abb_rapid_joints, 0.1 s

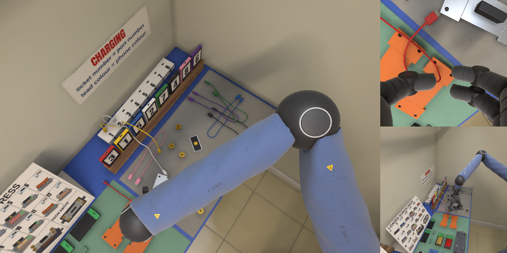R joints -12 115 -2 114 -66 16 -51, 552 -650 913, 0 0 -100, -99 15 0, 19, tips 0 -22 159, 15 20 160, -15 20 160. Torso joints 597. Base. Camera 427 -610 1880, -8 -35 -94, -98 19 1
MoveAbsJ [-11.8,115.1,-2.1,114.3,-66.0,16.1,-51.5], vmax, fine, tool0;
g_MoveTo 19.4;
Set_thumb [0.0,-21.9,158.7];
Set_index [15.2,19.8,159.8];
Set_middle [-15.2,20.3,160.1];
Set_torso [596.6];
Set_base [0.0,0.0,0.0];

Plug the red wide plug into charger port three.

MoveAbsJ [-11.3,113.5,-1.0,113.0,-69.0,15.5,-28.3], vmax, fine, tool0;
g_MoveTo 19.7;
Set_thumb [0.0,-21.5,158.9];
Set_index [15.2,20.5,160.2];
Set_middle [-15.2,20.7,160.3];
